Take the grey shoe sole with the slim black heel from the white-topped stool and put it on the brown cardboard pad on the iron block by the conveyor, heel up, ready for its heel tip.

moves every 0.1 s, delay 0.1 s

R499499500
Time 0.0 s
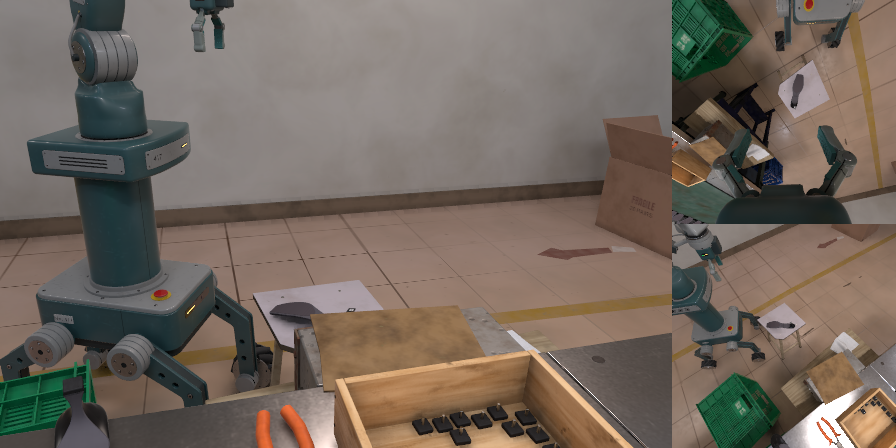C522 R447518494501600500520500598070

B502496500
B507486500
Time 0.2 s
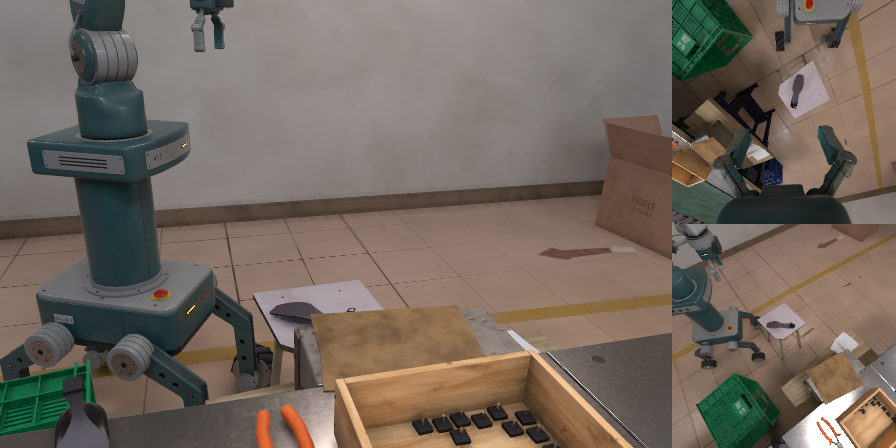C522 R447518494501600500520500598070

B514472500
B521459500
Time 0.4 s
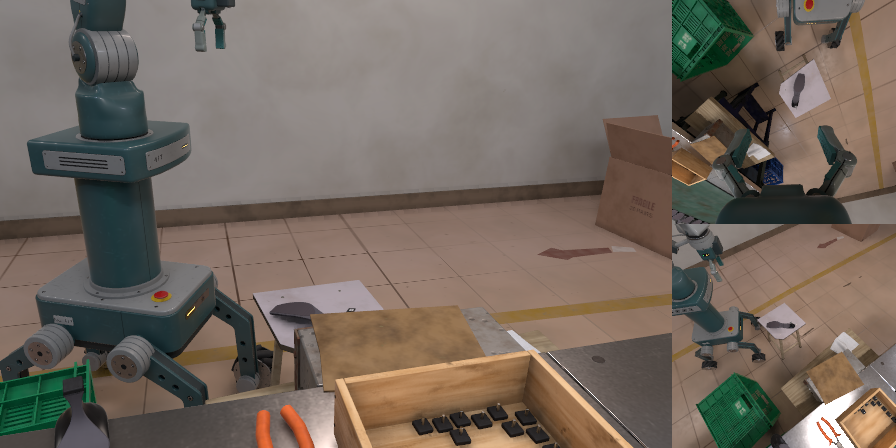C522 R448517492501600500520500598070

B525450500
B526448500
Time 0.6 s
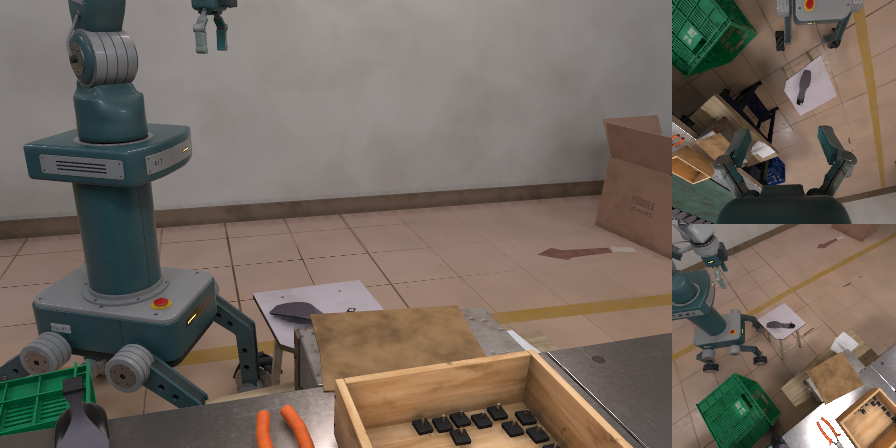C522 R451518480501600500520500598070

B525450501
B522458501
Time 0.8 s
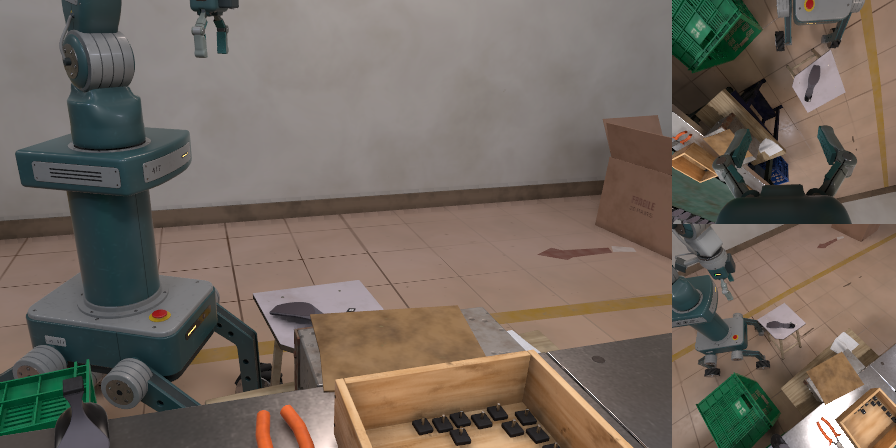C522 R454518467501600500521499598070

B517468500
B510481500
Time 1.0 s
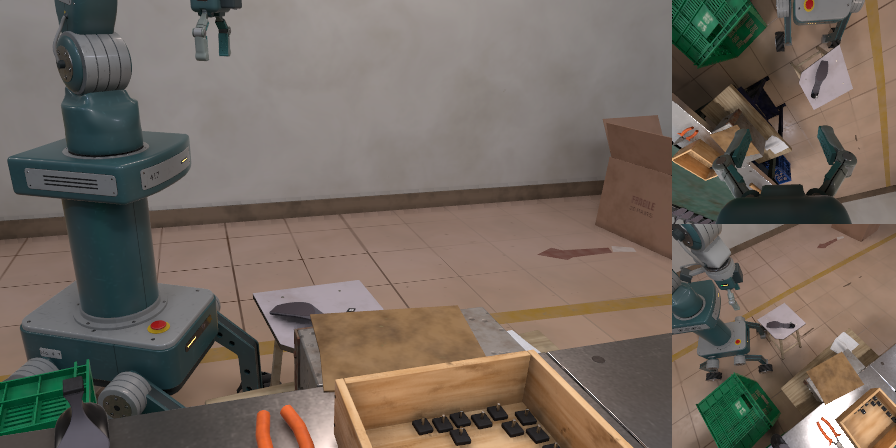C522 R457518457501600501520499598070

hold
hold
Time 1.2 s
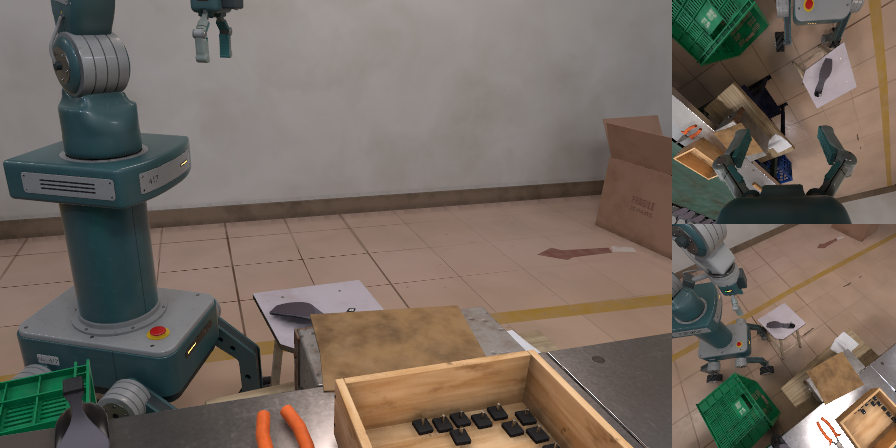C522 R458518453501600501520499598070

hold
hold
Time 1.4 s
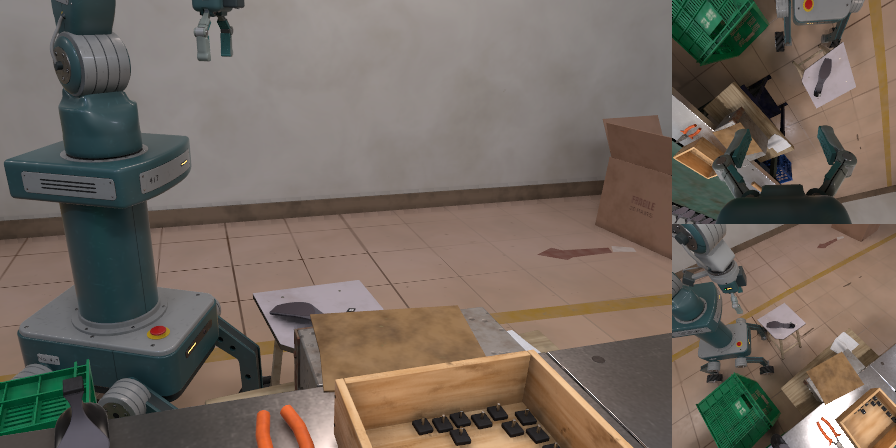C522 R458518455501600500520500598070

R499499498
hold
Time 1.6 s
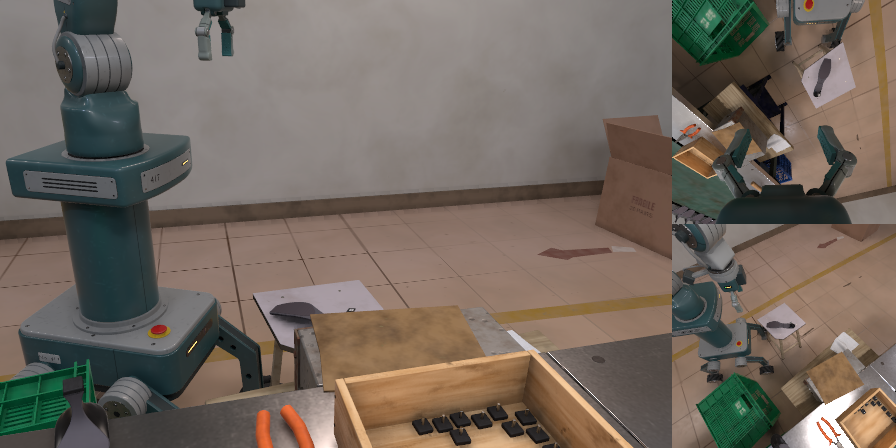C522 R458518455501600500520500598070

hold
hold
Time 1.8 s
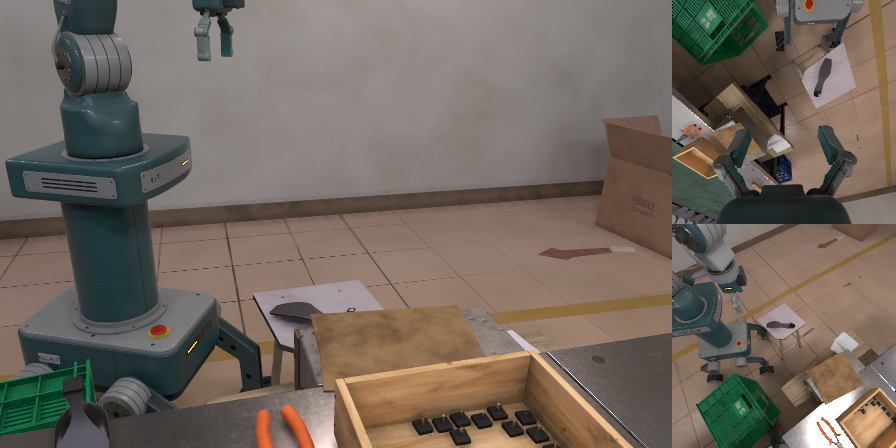C522 R458518455501600500520500598070

hold
R502509504500500499500
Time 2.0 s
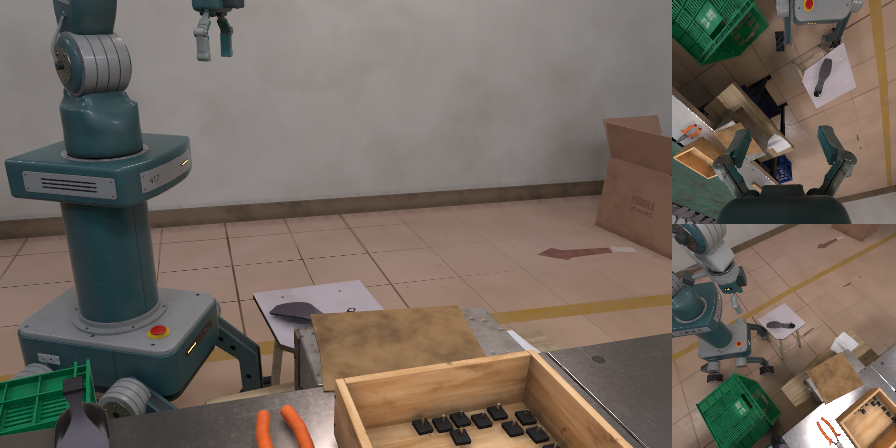C522 R458518454501600500520500598070

R505519507500501498500
R506526510499501498500
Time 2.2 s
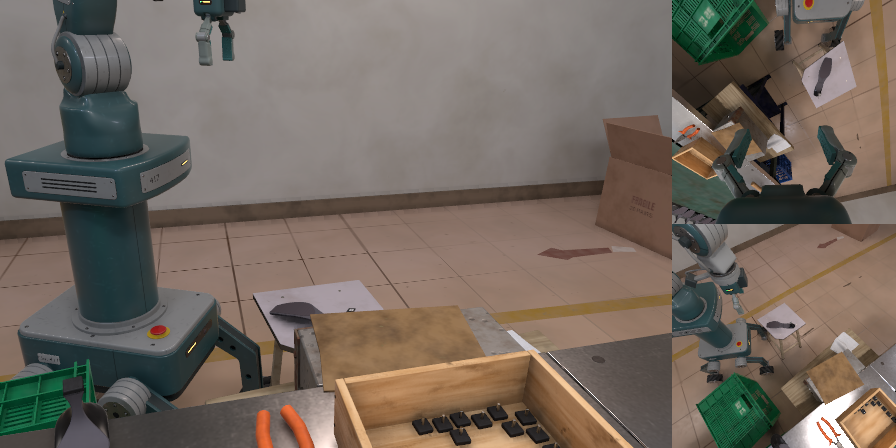C522 R459521455502600500520499598070

R506529511499501498500
R507534512499502497500
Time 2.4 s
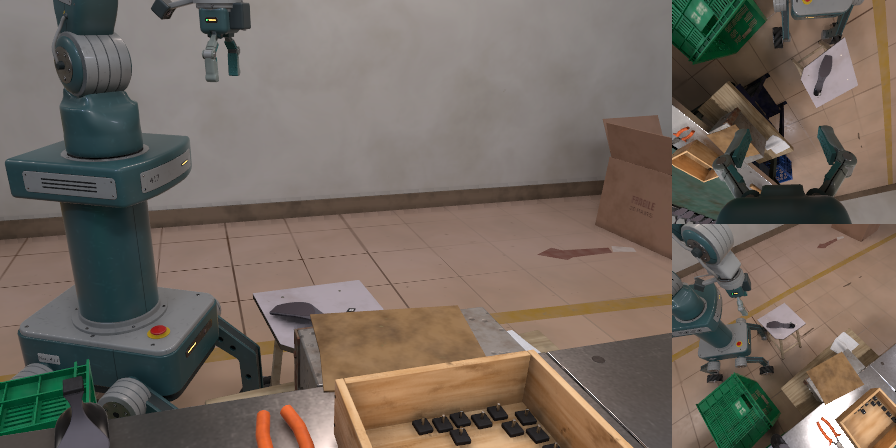C522 R460527458503600499521500598070

R508537512499502497500
R508539513499501497500
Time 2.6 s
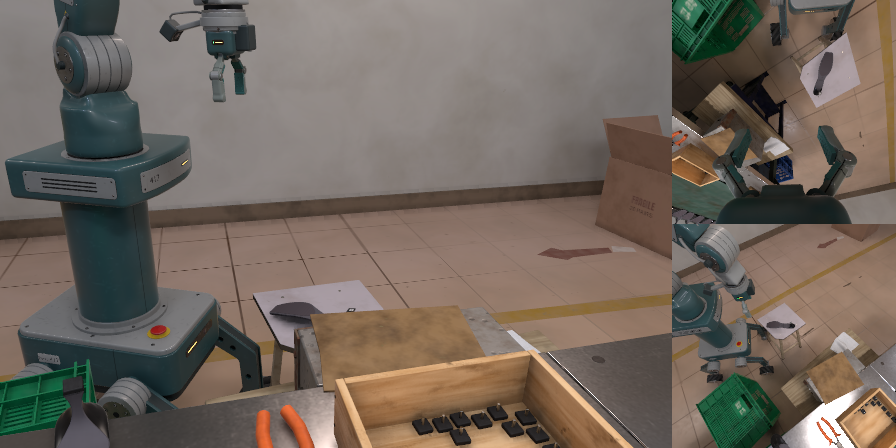C522 R462535460505600499523500597070

R509541514499501496500
R510543515499502496500
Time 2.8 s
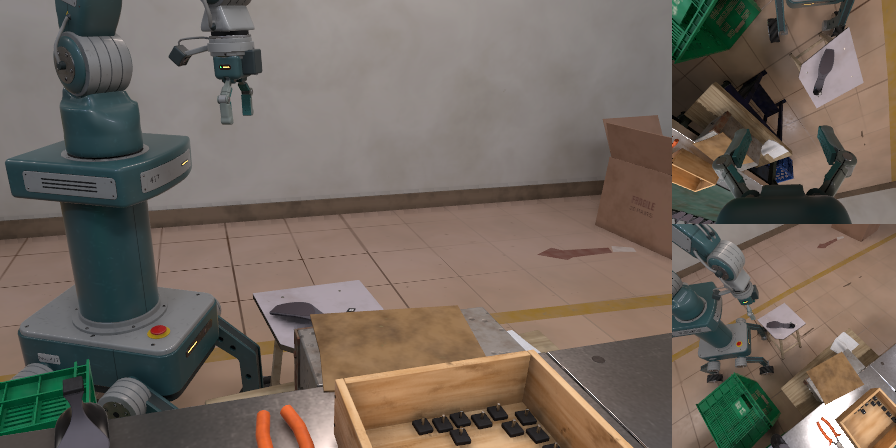C522 R464544463507600498523500597070

R510544516499502496500
R510545516499502496500
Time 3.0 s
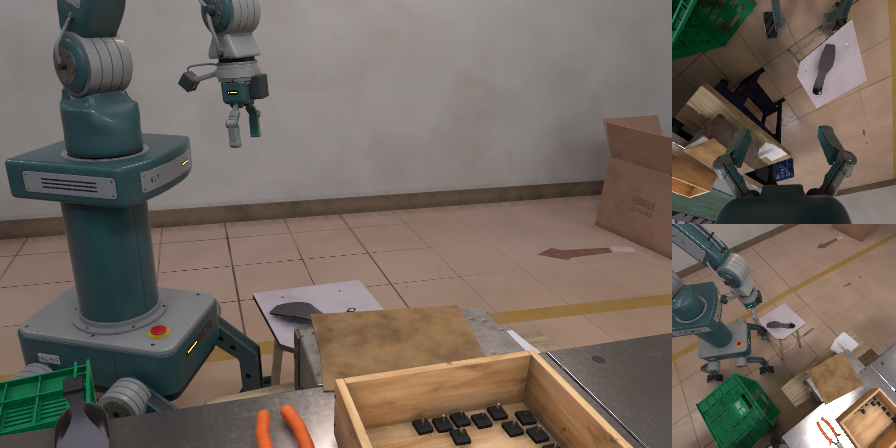C522 R466554466509600497525500597070

R511545516499502496500
R512545517499502496500
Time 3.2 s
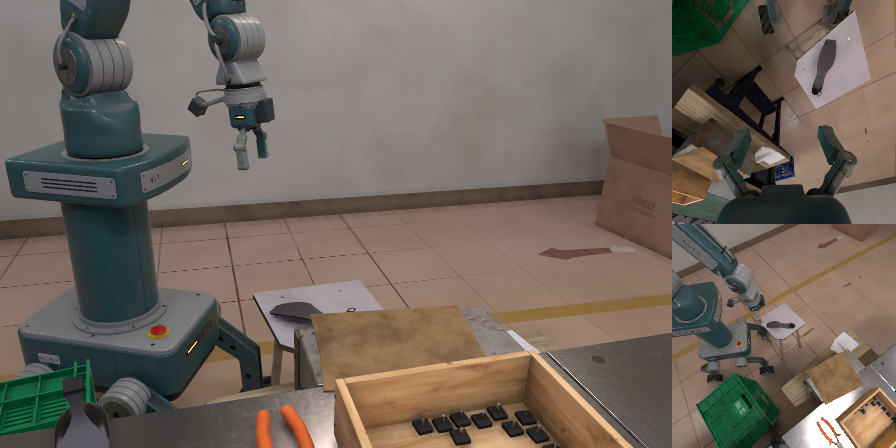C522 R469564470512599496526500596070

R512544517499502496500
R511543516499502495500
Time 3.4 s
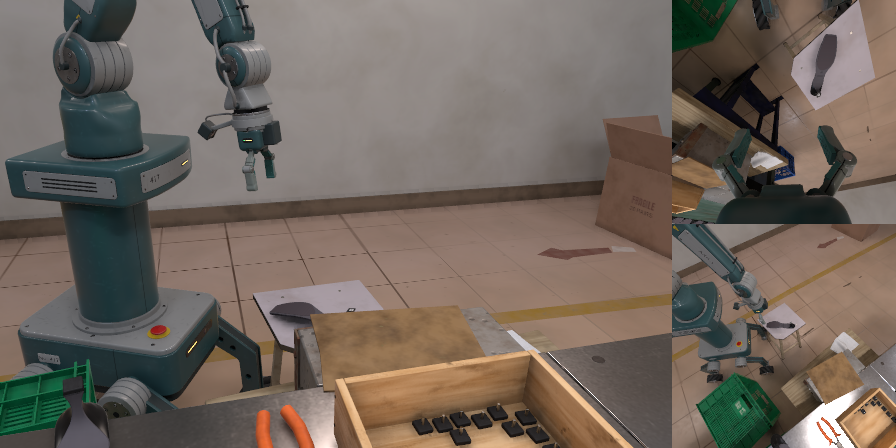C522 R472576474515599495528501596070

R510541514
R507532511500501497500
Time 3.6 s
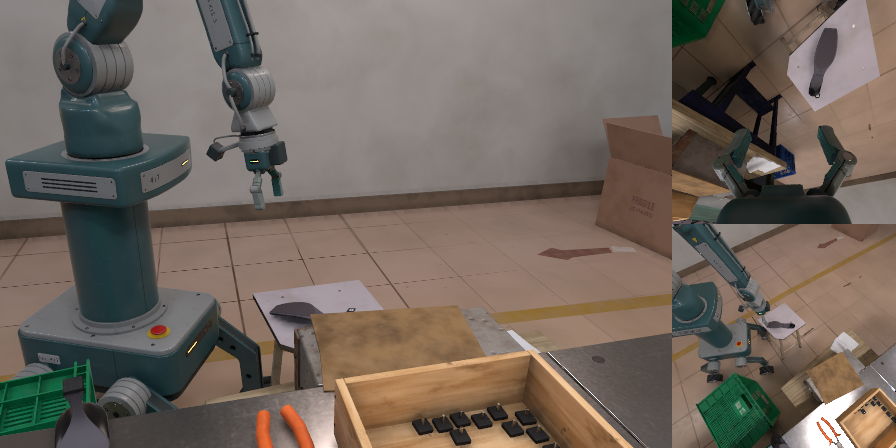C522 R474583477517598494529500596070

R505520507500501497500
R502509504
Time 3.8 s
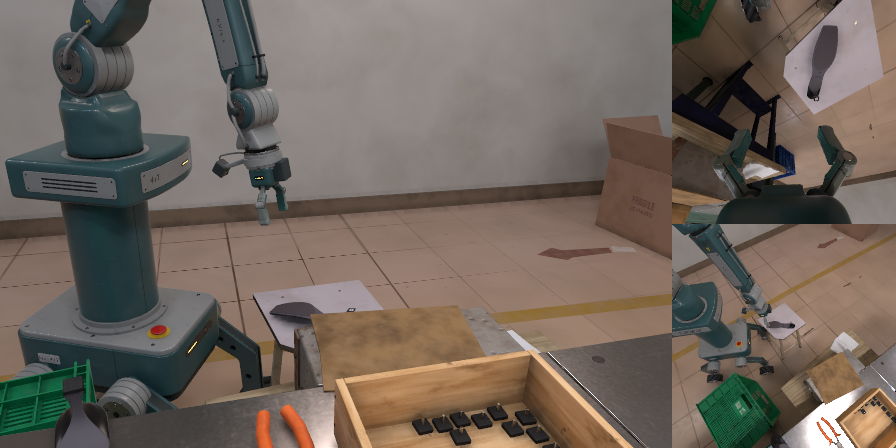C522 R475590479519598494530500595070

R501502502500500499500
hold
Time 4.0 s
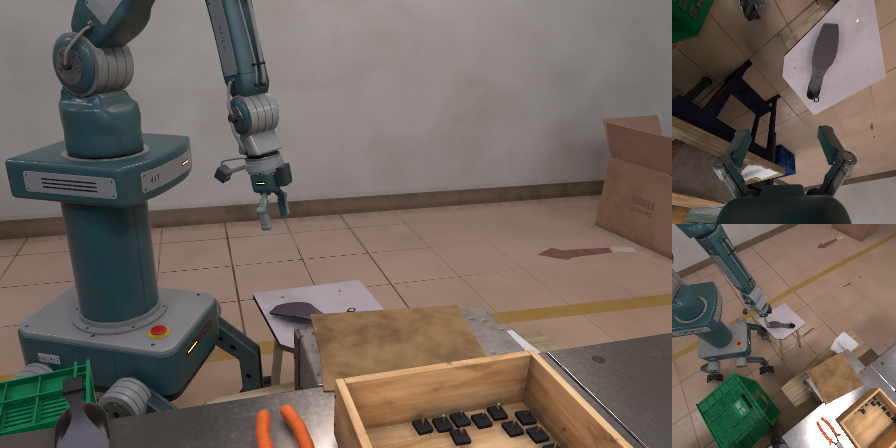C522 R476592479519598494530500595070

hold
hold
